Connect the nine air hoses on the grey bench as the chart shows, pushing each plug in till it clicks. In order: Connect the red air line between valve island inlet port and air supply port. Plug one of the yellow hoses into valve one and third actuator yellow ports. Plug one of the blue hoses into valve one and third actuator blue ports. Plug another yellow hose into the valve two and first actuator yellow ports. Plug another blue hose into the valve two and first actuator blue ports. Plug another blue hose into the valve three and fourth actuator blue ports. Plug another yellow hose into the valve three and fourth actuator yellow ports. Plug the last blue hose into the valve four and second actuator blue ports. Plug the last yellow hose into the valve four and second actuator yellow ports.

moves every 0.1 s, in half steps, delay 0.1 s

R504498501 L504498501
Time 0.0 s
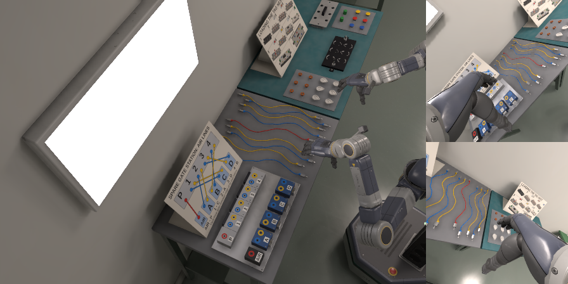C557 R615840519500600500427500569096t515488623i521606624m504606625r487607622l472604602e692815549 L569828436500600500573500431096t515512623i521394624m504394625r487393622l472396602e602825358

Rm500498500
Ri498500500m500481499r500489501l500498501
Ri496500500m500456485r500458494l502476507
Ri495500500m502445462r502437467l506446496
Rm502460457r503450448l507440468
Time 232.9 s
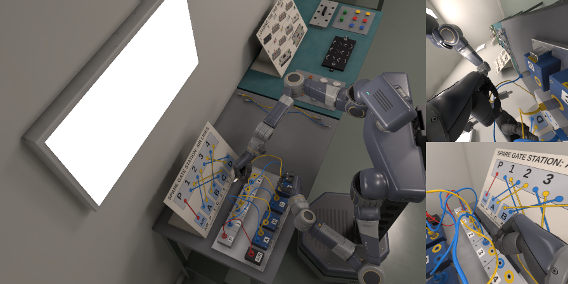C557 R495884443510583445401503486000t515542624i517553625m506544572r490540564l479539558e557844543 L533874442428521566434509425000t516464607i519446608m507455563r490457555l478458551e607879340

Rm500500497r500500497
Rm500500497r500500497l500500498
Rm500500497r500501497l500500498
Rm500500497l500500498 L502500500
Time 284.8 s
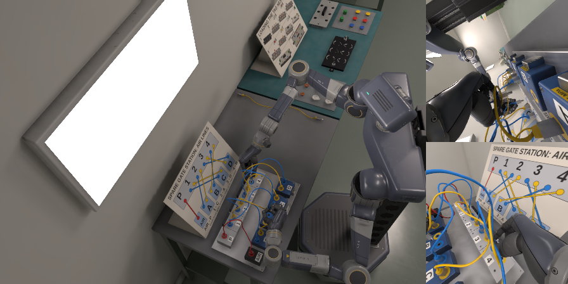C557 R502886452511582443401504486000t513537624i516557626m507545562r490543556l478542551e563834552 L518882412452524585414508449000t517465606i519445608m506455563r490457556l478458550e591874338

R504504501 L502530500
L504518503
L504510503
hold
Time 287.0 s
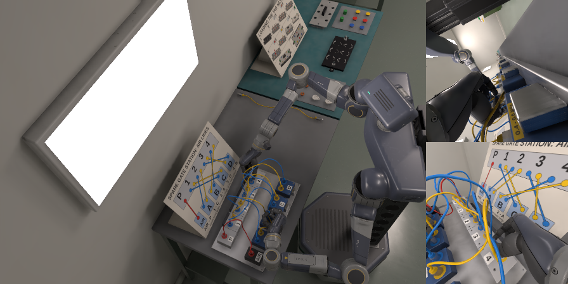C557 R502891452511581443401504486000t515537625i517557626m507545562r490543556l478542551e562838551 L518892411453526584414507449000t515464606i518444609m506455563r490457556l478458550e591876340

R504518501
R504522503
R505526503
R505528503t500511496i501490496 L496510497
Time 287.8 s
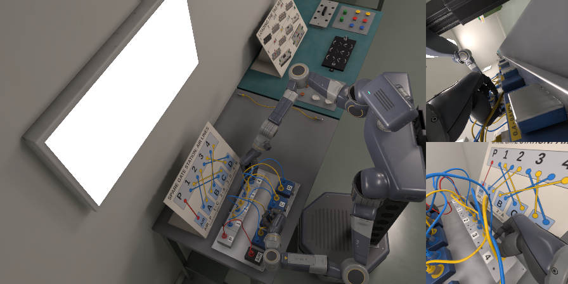C557 R502893452511581442401503486000t517537624i517557626m507544565r490542558l479541552e563839552 L518893411453526584414507449000t515463606i519444609m506455563r490457556l478458550e591877340

R499504494e493490493 L499516496
R499500494
R501498496 L501510496
R503498496 L504504501
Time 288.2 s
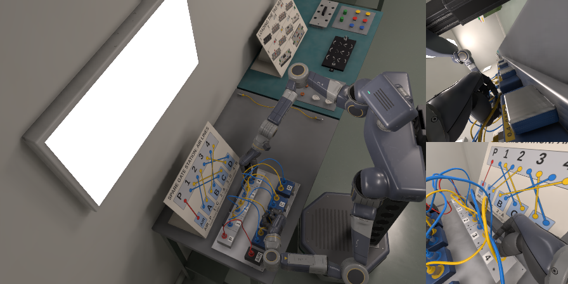C557 R501893452512582443401504486000t516536625i517557625m507543567r490542560l478540554e562838551 L518894411453526584414508449000t515463606i519444609m506455563r490457556l478458550e591877340

R504496499 L504498503
R504494499t501511496 L504494503
R502494498t501512496i501490497m500501499
Rt501513495i501489496r500500499l500501499 Lt503488493i502514491
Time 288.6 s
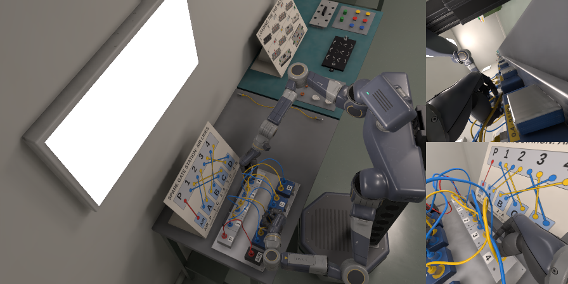C557 R502892452512582444401505486000t515537625i516557626m507544567r490542560l478540554e562837551 L518893411453527584414508449000t517464606i519444609m506455563r490457556l478458550e591876340

Rt502514495i502488496m500501498r500500498 L504496501t502492496i501510495
Rt502515495i502486495m500500498l500501498 Lt502490495i502511494
Rm500500498r500501498 Lt502489494i502511493
Rt502513496i502488496 Lt501490494i500510493m500500501r500500501l500500501
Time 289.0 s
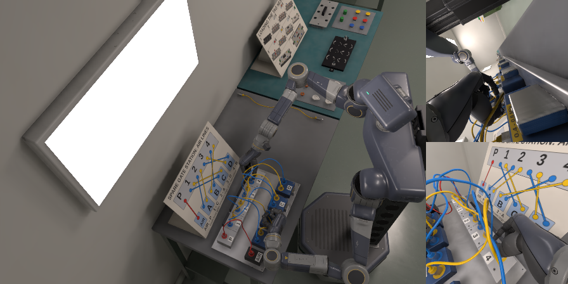C557 R502892452512582444401505486000t514538624i516557626m507545565r490542558l478541552e562837551 L518892411453526584414508449000t518464607i524445609m506455563r490457556l478458550e592876340

Rt502504498i501496498m500499503r500500502l501500501 Lt500496497i496503496m500501505r500501504l501501503
Rt502494500i499505500m499499504r500497506l501498505 Lt500503500i497495498m500501509r500502509l501503507
Rt502490501i499509501m499499509r500499504l501498507 Lt500506502i496492499m500499507r500501506l501502507
Rt503489501i499510501r500500502 Lt500506502i497492500m500500506l500501505
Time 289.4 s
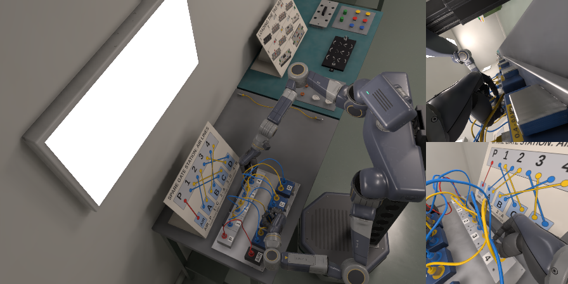C557 R501891452512582443401505486000t514537624i516557625m506544568r490541561l479540555e562837551 L518893411453527584414507449002t517466606i519442607m506456570r490459562l479460556e592876340

Ri499505500m500500505r500500502l500499502 Lt500504500r500500502
Rt500498500l500500501 Lt500501499i499499500
Rr500500502l500500501 Lt500499499m500500501l500500501
Rt499501500r500500502 Lr500501501
Rr500500502
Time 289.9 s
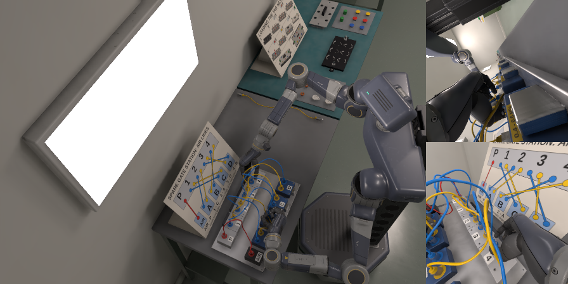C557 R502892451512582444401505485010t515529624i515564625m506543574r490541564l479539559e562837551 L518893411453527584414507449009t517470607i518436608m506456574r490459565l478461559e592876340

R504496503t500501500 L504498499
R503492507 L507496495r500500501
R500484512 L511492488
R498474518 L516486479498500500500
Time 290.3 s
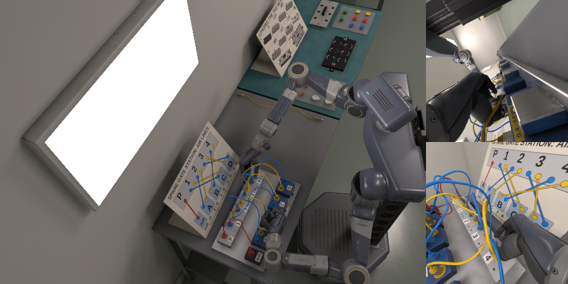C557 R502891452512582444401505486009t515530624i515564625m506543574r490541566l479539560e563837552 L519892410453527584414507449008t518469606i518436608m506456574r490460566l478461560e592876339

R495460525502498502500 L519474475495498497500
R492446529505496505500e512470513 L520460482489496496500e508488489
R490438531511492508500e509462508 L520454494482494496500e515462475
R486436528514490511500e505468503 L517454507474490499500
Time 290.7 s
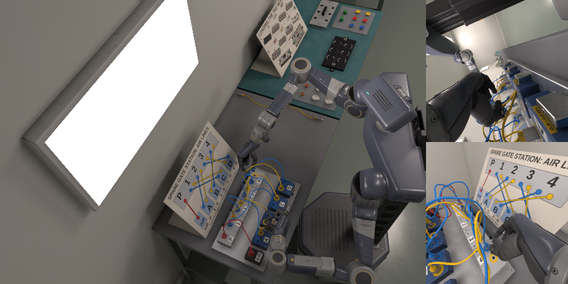C557 R500881458511584446401503484009t515530624i515564625m506543574r490541566l479539560e565833554 L522886406452533581415506447008t517469606i518436608m506456574r490460566l478461560e596874337

R487438526514490511500e504472501 L516464520469486502500
R487442524512488511500e506470501 L517474526468484506500
R489446526514488513500e506476501 L519480528468482506500
R492452529514488513500e509482506 L519484528469478504500
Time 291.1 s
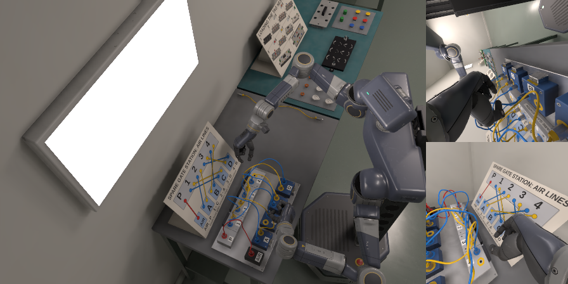C557 R496868464508589456403496475009t515530624i515564625m506543574r490541566l479539560e566825555 L525880409443549566422491438008t517469606i518436608m506456574r490460566l478461560e600862331

R499460536514486513500 L520492535471476502500
R507468544514486513500 L524502544473476501500
R518476555515486515500 L529510557476474497500
R528486565517484516500e543498537 L534516572481472492500
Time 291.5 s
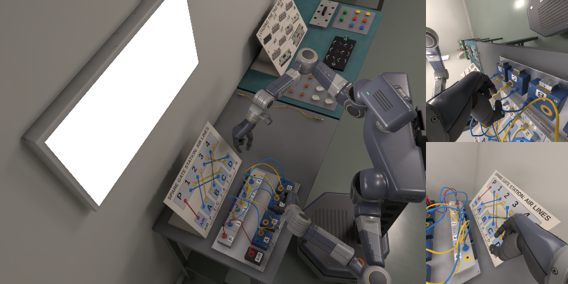C557 R496861472502594467407490465009t515530624i515564625m506543574r490541566l479539560e570822558 L529880417433561542434476429008t517469606i518436608m506456574r490460566l478461560e600850327

R532494572519484516500e549498538 L538516587489474485500e403418513
R534496572519486516500e555502540 L538512597494478478500e377422534
R532500572521486516500e558504538 L536500597500482471500
R529500569521486518500e553506531 L532482592503486466500
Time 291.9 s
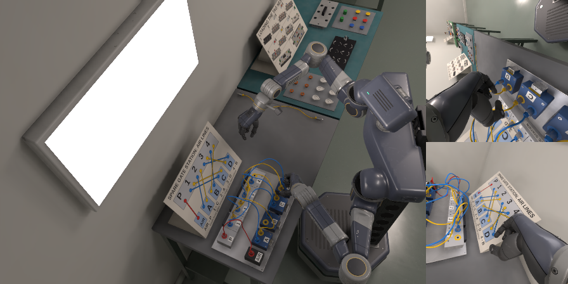C557 R502859488493598480413484453009t515530624i515564625m506543574r490541566l479539560e581822566 L536883435435572524445477420008t517469606i518436608m506456574r490460566l478461560e581831330

R522498564519488518500e550506526 L525464587503488464500
R512498560519490516500 L521450580503492464500
R503498558521490516500 L520436575506498462500
R493500556521492516500 L516426575506502462500
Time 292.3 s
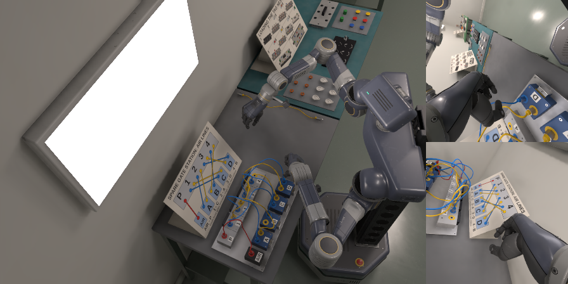C557 R505859501482598492419481444009t515530624i515564625m506543574r490541566l479539560e592823573 L541877451452585521447491416008t517469606i518436608m506456574r490460566l478461560e559822344

R487500555519492516500 L514422574501504464500
R485500554519492516500e519508508 L512420574499504465500
R487502556521494516500e517504506 L511422576497506467500
R487502556521494516500e517506506 L515424578494506468500
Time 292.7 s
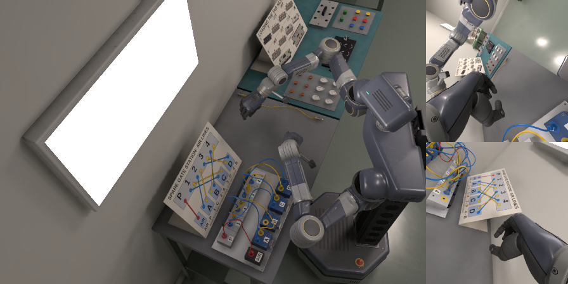C557 R501859516469595507426481435009t515530624i515564625m506543574r490541566l479539560e597825575 L545859470481596522445508417008t517469606i518436608m506456574r490460566l478461560e546819359

R487500555519492516500 L517434577491506472500
R486500550518492514500 L516450573490504478500
R488500540514494511500 L514470560491502482500
R493498527511496508500 L512486541494500489500
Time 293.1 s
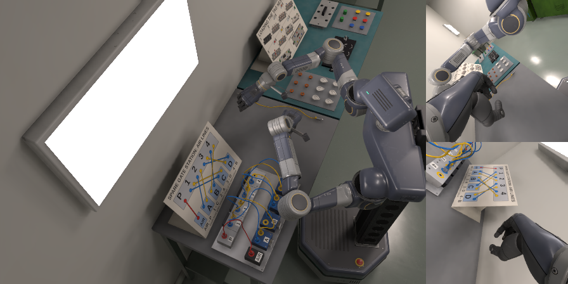C557 R497860528458589518432482429009t515530624i515564625m506543574r490541566l479539560e602828577 L549846486501599516444514418008t517469606i518436608m506456574r490460566l478461560e537813381

R497498514507498505500 L508496522497498495500
hold
hold
L503498496500500500500
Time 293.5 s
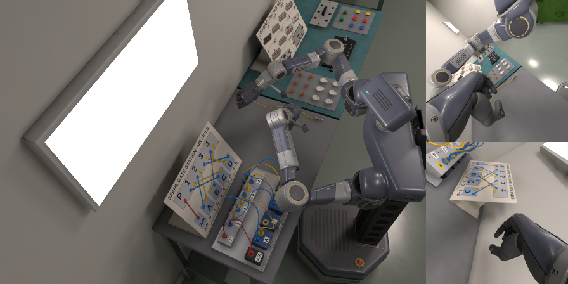C557 R496860531455587521434483427009t515530624i515564625m506543574r490541566l479539560e603830577 L550845491505599514445514417008t517469606i518436608m506456574r490460566l478461560e536812389

hold
hold
R502498498
L501500496
R501498494 L501500494
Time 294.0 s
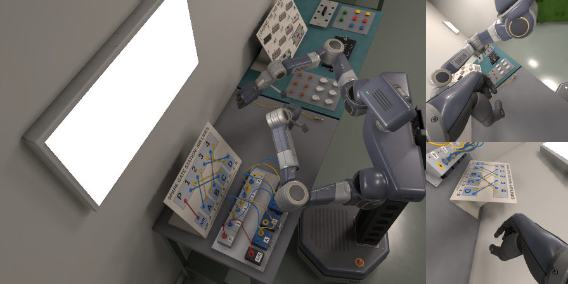C557 R496860531455587521434483427009t515530624i515564625m506543574r490541566l479539560e603830577 L550845491505599513445514417008t517469606i518436608m506456574r490460566l478461560e536812389

L502500492
hold
hold
hold
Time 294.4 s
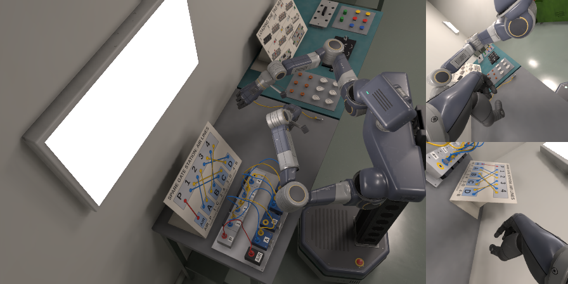C557 R496860531455587521434483427009t515530624i515564625m506543574r490541566l479539560e603830577 L550845490505599513445514417008t517469606i518436608m506456574r490460566l478461560e536812388

B498497500
B492487500
B483474500
B476464500
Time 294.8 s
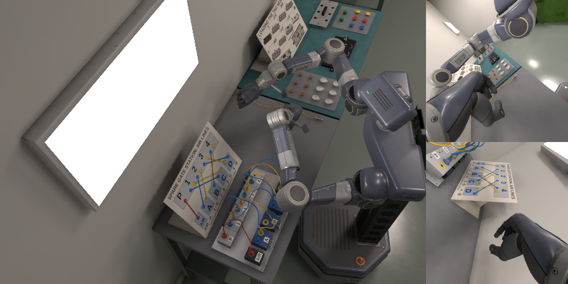C557 R498860532455587521434484427009t515530624i515564625m506543574r490541566l479539560e604830579 L552845492505599514445515417008t517469606i518436608m506456574r490460566l478461560e538812390

B473461499
B476464499
B483474500
B492488500
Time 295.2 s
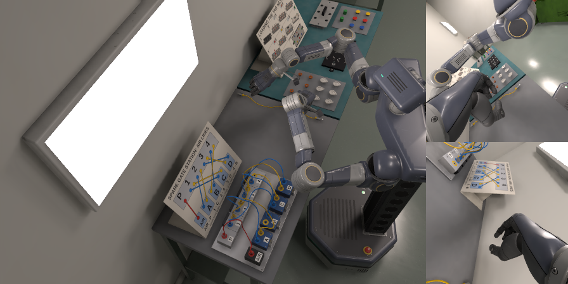C557 R512859548455587521434483427009t515530624i515564625m506543574r490541566l479539560e618829593 L566845508504599513445513418008t517469606i518436608m506456574r490460566l478461560e550812404

R489500484
hold
R503496496500500500500
hold
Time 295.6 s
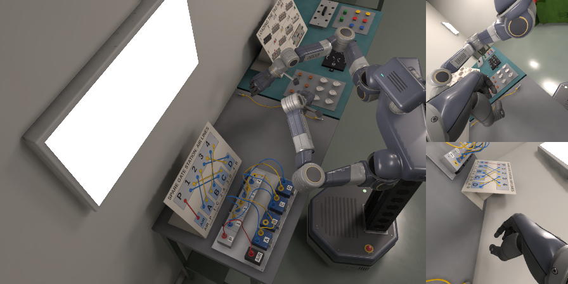C557 R512860548455587521434484427009t515530624i515564625m506543574r490541566l479539560e619829596 L566845508505599514445515417008t517469606i518436608m506456574r490460566l478461560e553812406

hold
hold
hold
hold
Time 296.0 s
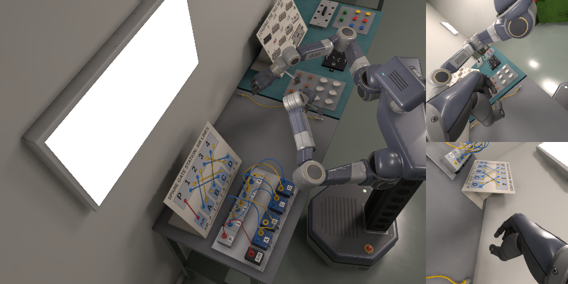C557 R514859550455587521434483427009t515530624i515564625m506543574r490541566l479539560e620830596 L568845510505599513445514418008t517469606i518436608m506456574r490460566l478461560e553812407

hold
R501504504502498502500 L505506507498500498500
R499512514505498503500 L509518518497500495500
R493522525509498506500 L512532531493498493500
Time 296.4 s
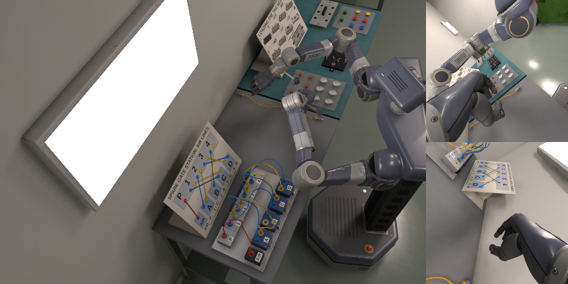C557 R513860550454586521435483426009t515530624i515564625m506543574r490541566l479539560e620830596 L567846510506599513445514417008t517469606i518436608m506456574r490460566l478461560e553812408

R487532532513496509500 L512544543490498488500
R486542540516494511500 L515558556487500481500
R482550547520494514500e512536502 L519568567486498479500
R482552551522492515500 L521570569484496480500
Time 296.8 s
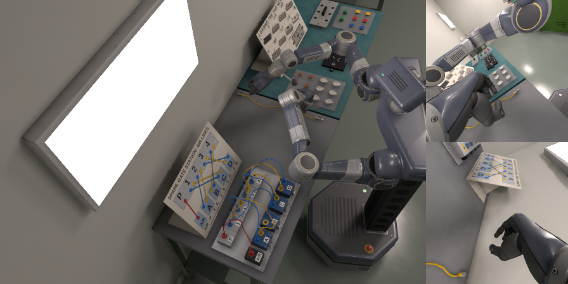C557 R510867557449582527437486423009t515530624i515564625m506543574r490541566l479539560e621836597 L570855519515599506447513416008t517469606i518436608m506456574r490460566l478461560e550817419

R483552554522492513500 L521572567483496482500
R481552555520490512500 L520574563483496484500
R480550557518488514500 L519578557482494486500
R480550557516486513500 L518582551484492489500
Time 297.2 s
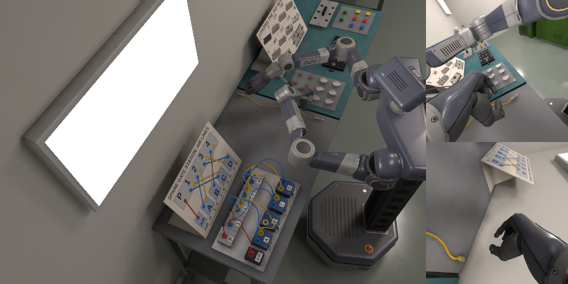C557 R504880572438570535445493417009t515530624i515564625m506543574r490541566l479539560e623846596 L575873535531595492452508413008t517469606i518436608m506456574r490460566l478461560e551826439

R482548558514486513500 L518586542484492491500
R484548550512486511500e494560480 L514584533485494491500
R488548540510490510500e490552480 L509578526489494492500
R491542527509492508500 L507566518493496493500
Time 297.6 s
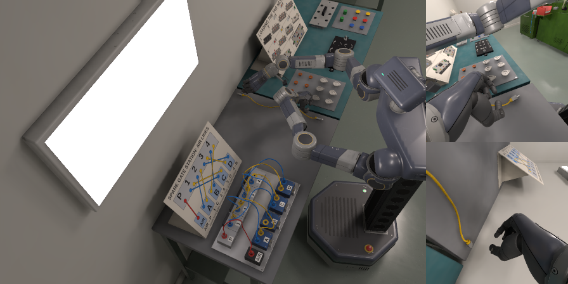C557 R500891584429561535454496411009t515530624i515564625m506543574r490541566l479539560e624860593 L578892544539590482456501410008t517469606i518436608m506456574r490460566l478461560e557836455

R495534515507496504500 L506550509497498495500
R498522508504498503500 L504530503
R502512500 L502514498500500500500
R502504498 L502506498
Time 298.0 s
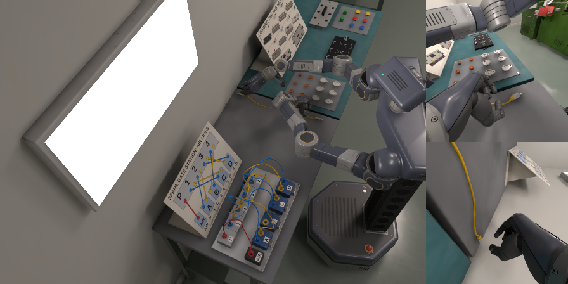C557 R498898587426557534457498410009t515530624i515564625m506543574r490541566l479539560e623867589 L579901547543588480458500409008t517469606i518436608m506456574r490460566l478461560e561844460

hold
hold
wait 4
L503496496
hold
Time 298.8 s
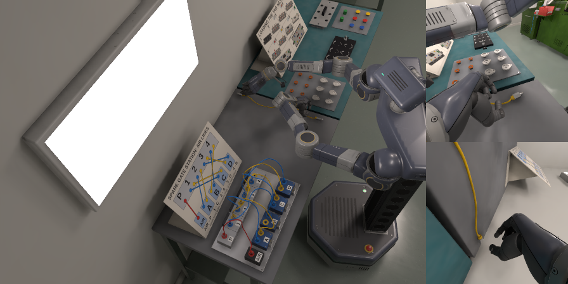C557 R498898588426557534457498410009t515530624i515564625m506543574r490541566l479539560e623868589 L579902547543588480458500409008t517469606i518436608m506456574r490460566l478461560e561844461

hold
hold
R501516496502504500500
R501534494502506500500
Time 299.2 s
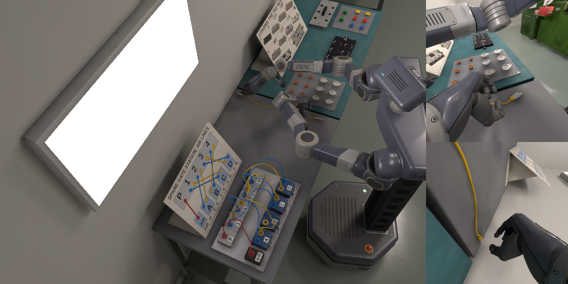C557 R498898588426557535456498410009t515530624i515564625m506543574r490541566l479539560e623868589 L579902547543588480458500409008t517469606i518436608m506456574r490460566l478461560e561844461

R501542494500504500500
R501540496e496518489
R501528496
R502514498
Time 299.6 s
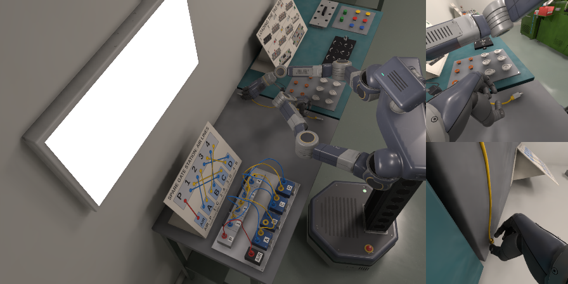C557 R498908587427557537454498411009t515530624i515564625m506543574r490541566l479539560e623872587 L579902547543588480458500409008t517469606i518436608m506456574r490460566l478461560e561844461

hold
hold
hold
Rt501504500i501496500
hold
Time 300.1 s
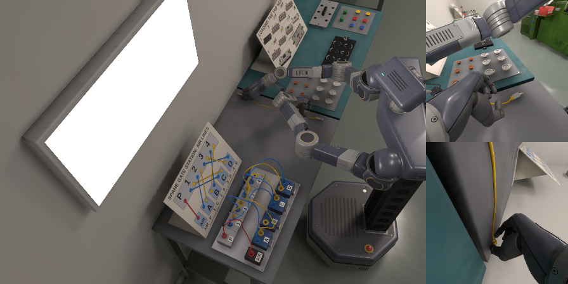C557 R498909587427557537454498411009t514530624i515564625m506543574r490541566l479539560e623873586 L579902547543588480458500409008t517469606i518436608m506456574r490460566l478461560e561844461

Rt501504500i501496500
Rt500504500i500495500
Rt500504500i500495500
Rt500504500i500494500
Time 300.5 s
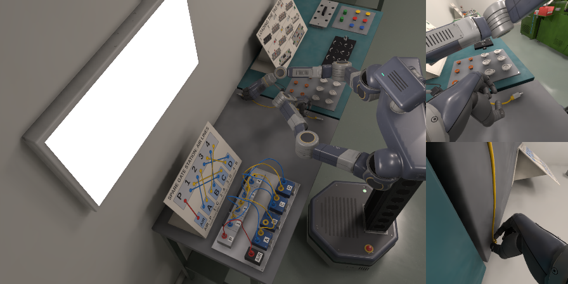C557 R498909587427557537454498411002t515535624i516560626m506543574r490541566l479539560e623873586 L579902547543588480458500409008t517469606i518436608m506456574r490460566l478461560e561844461

Rt501502499i501496499
Rt501506498i501492497m500500498r500500499l500500499
Rt501511496i502488495m500500497r500500497l501500497
Rt501513496i502487495m500500497
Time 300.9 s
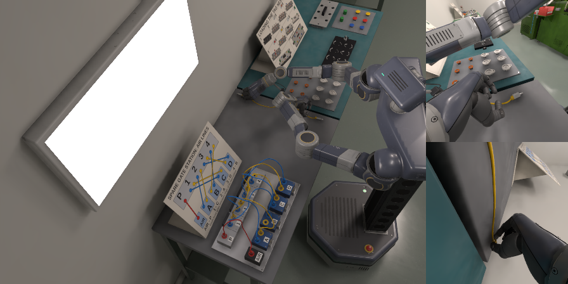C557 R498909587427557537454498411000t515536624i516557626m506544573r490541565l479539559e623873586 L579902547543588480458500409008t517469606i518436608m506456574r490460566l478461560e561844461

Rm500500497r500500497l501501497
Ri502487495m500500497r500500497l501500497
Rm500500497l500500498
Rm500500497r500500497l500500498
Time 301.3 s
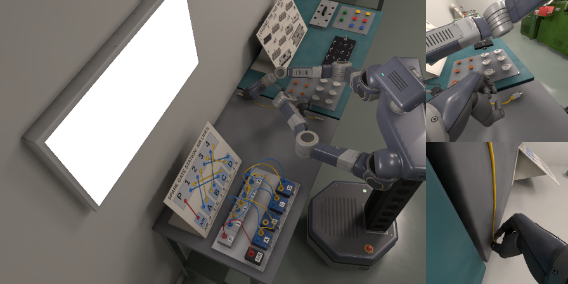C557 R498909587427557537454498411000t515537624i516557625m506544570r490541561l479540556e623873586 L579902547543588480458500409008t517469606i518436608m506456574r490460566l478461560e561844461

R502496498
R502494498m500500497r500501497l500501498
R500488498t502511496i502489496m500500497l500501498
R501482496t501507498i501493498m500500497
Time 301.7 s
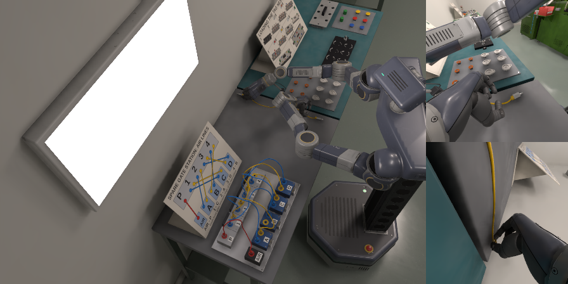C557 R498908587427557537454498411000t515536624i516557625m506544566r491541558l479540553e623873586 L579902547543588480458500409008t517469606i518436608m506456574r490460566l478461560e561844461

R501470496t501505498i501494498m500501498r499501499l500501499
R503456496m500501500r499501500l500501500
R502440498m500500501r500501501l500500501
R501426496e496452522
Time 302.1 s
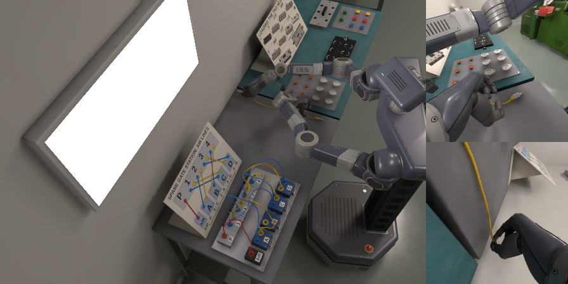C557 R498902587427557537454498411000t515535624i516557625m507545564r490542557l478541552e623870588 L579902547543588480458500409008t517469606i518436608m506456574r490460566l478461560e561844461

R501414496
R500406498
R500410498e493448517
R503420496
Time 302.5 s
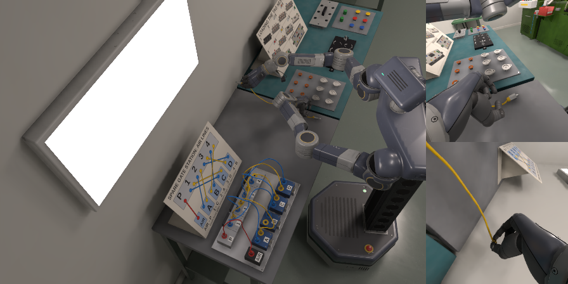C557 R498882587427557537454498411000t515535624i516557625m507544565r490542558l478541553e623859593 L579902547543588480458500409008t517469606i518436608m506456574r490460566l478461560e561844461

R503438496
R500458498
R501478496
hold
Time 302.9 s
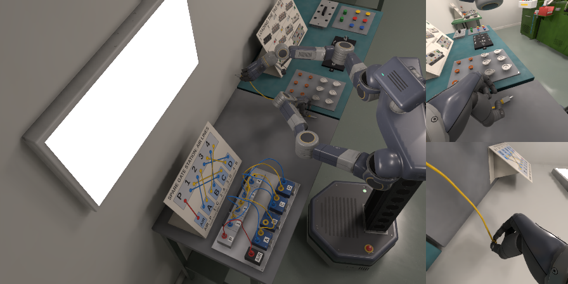C557 R498872587427557537454498411000t515535624i516557625m507544565r490542558l478541553e622851595 L579902547543588480458500409008t517469606i518436608m506456574r490460566l478461560e561844461

hold
R502498498
hold
L505508495500496500500
L512524492500490500500
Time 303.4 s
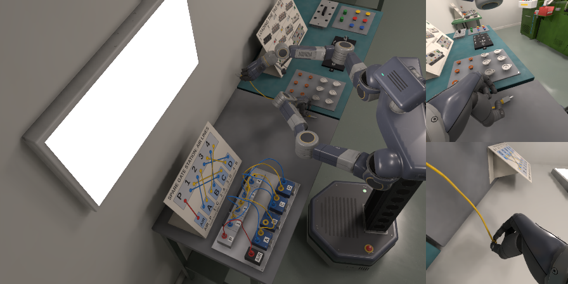C557 R498871587427557537454498411000t515535624i516557625m507544565r490542558l478541553e622851595 L579902547543588480458500409008t517469606i518436608m506456574r490460566l478461560e561844461

L514536491500488500500
L510540492500492500500
L505536495500496500500
L505524497
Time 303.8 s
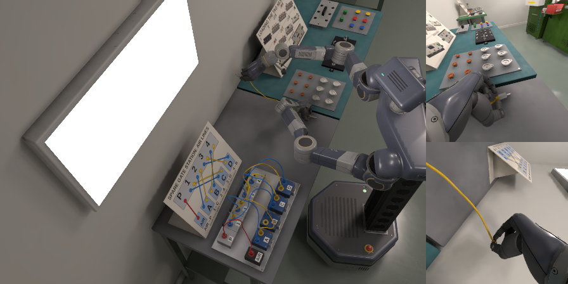C557 R498871587427557537454498411000t515535624i516557625m507544565r490542558l478541553e622851595 L581910546544588483464500407008t517469606i518436608m506456574r490460566l478461560e559847457

L503510496
L500502498
hold
Lt499501500
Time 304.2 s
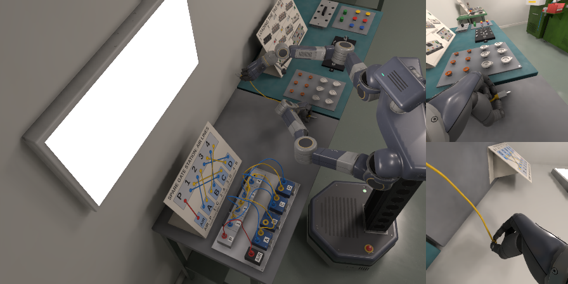C557 R498871587427557537454498411000t515535624i516557625m507544565r490542558l478541553e622851595 L581912546544588483464500407008t518469606i518436607m506456574r490460566l478461560e560849457

hold
Lt499496500i500504500
hold
Li501504500
Lt500498500i501504500
L503502496i501504501
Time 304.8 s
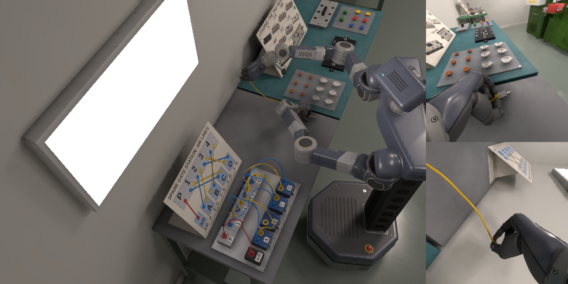C557 R498871587427557537454498411000t515535624i516557625m507544565r490542558l478541553e622851595 L581912546544588483464500407003t518466606i518440607m506456574r490460566l478461560e560849457

Lt500502500i499500500
Lt500496498i500505497m500500499r500500498l501500499
Lt501490495i502510494m500500497r500500497l501500497
Lt501486493i502513493r500500497
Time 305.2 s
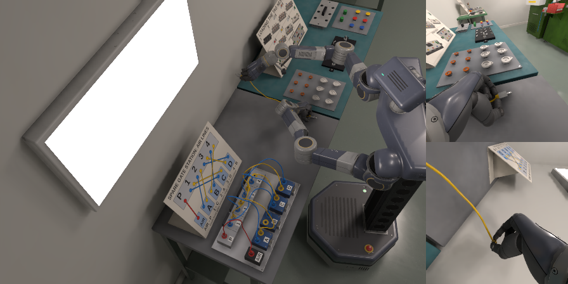C557 R498871587427557537454498411000t515535624i516557625m507544565r490542558l478541553e622851595 L581912546544588483464500407002t518466605i518442607m506456574r490460566l478461559e560849457

Lm500500497r500500497l501500497
Lm500500497r500500497
Lt501489495i496509495m500500497r500500497l500500498
Lt502488495i496510495m500500497r500500497l500500498
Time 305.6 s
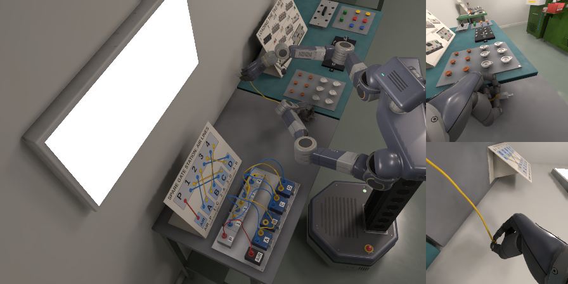C557 R498871587427557537454498411000t515535624i516557625m507544565r490542558l478541553e622851595 L581912546544588483464500407000t517464605i525445606m506456570r490460562l479460556e560849457

L500498498t502488494i498511494m500500497l500500498
R501498496 Lt502487494i503512494m500500497r500499497l500499498
R501496494498502498500 L503494496t502487493m500500497l500499498
R503492486496504497500 L501488496t502488494i502511494m500500497l500499498
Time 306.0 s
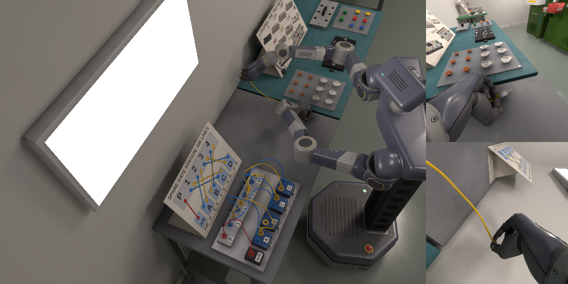C557 R498871587427557537454498411000t515535624i516557625m507544565r490542558l478541553e622851595 L581912546544588483464500407000t517463605i519445607m507456566r490460559l479460553e560849457

R505486476491506494500 L501478496502500502500t502492496i502508496m500499498r500499498
R505480464485508491500e489462504 L498466489503500505500t501494497i501506497m500499498l500499499
R506476452482510488500 L492454478505500507500r500499499
R505472444478514485500 L485442462510502510500r499498499
